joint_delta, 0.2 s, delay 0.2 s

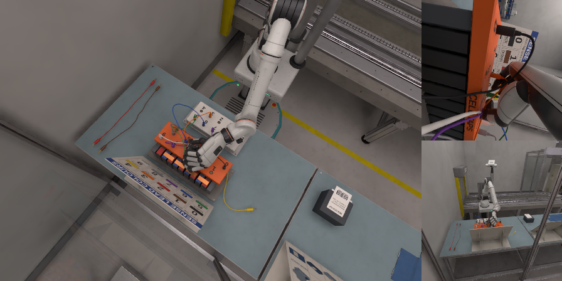R joints -13 25 116 77 -55 -91, 724 -53 142, 31 -84 -45, 95 32 7, 16, tips 25 39 155, 25 91 157, 9 61 105, -14 58 91, -31 56 82. Torso joints 525. Base. Camera 943 160 1113, -32 -14 -94, -53 85 5

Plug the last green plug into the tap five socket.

R495495503506497497498t500502500i500500500m500500500r500499503l501499502 B500500500
